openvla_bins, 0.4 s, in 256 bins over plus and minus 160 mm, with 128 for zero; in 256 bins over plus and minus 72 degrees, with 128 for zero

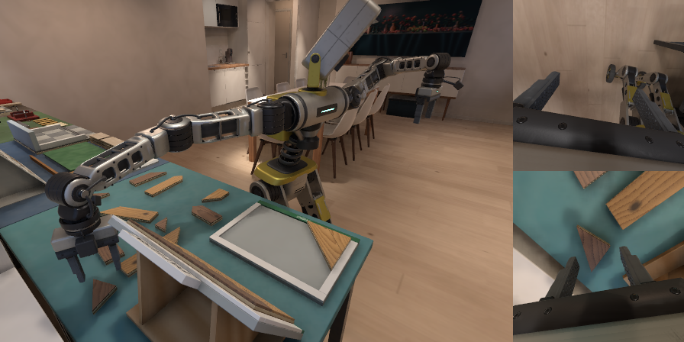R -355 223 600, 1 90 44, 88 -22 42, 62. L 671 -215 1068, 1 90 44, -75 29 -59, 110. Base. Camera 531, -1 -90 -44

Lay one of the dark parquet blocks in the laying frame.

129 146 132 128 128 128 143 128 128 128 128 128 128 255 128 128 128
